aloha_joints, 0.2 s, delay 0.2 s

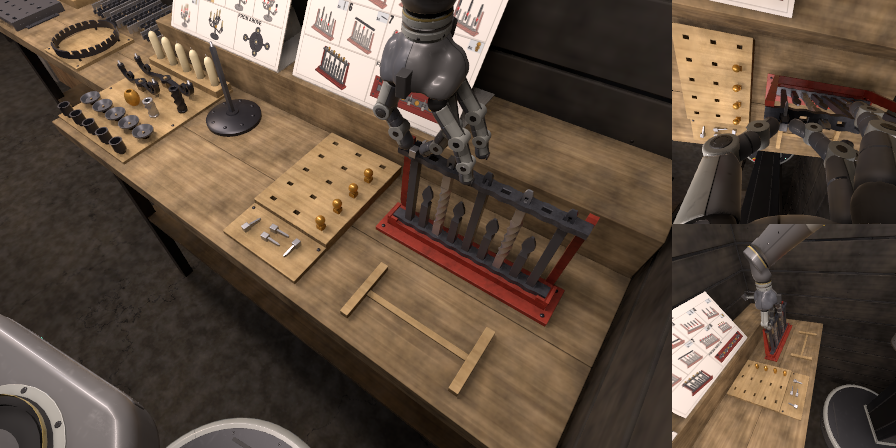R joints -14 43 -41 87 11 71 40, 656 -156 233, 2 -2 -100, -8 -100 2, 12, tips 0 -18 176, 30 94 176, 0 16 178, -30 94 176. Torso joints 834. Base. Camera 170 -303 668, 52 33 -79, 47 -88 -6
[-0.236, 0.743, -0.723, 1.523, 0.185, 1.237, 0.701, 0.08, 0.000, -0.018, 0.176, 0.030, 0.094, 0.176, 0.000, 0.016, 0.178, -0.030, 0.094, 0.176, 0.834, 0.000, 0.000, 0.000]

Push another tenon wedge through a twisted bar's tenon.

[-0.279, 0.683, -0.750, 1.554, 0.143, 1.269, 0.722, 0.12, 0.000, -0.021, 0.176, 0.030, 0.112, 0.167, 0.000, 0.019, 0.178, -0.030, 0.117, 0.164, 0.834, 0.000, 0.000, 0.000]
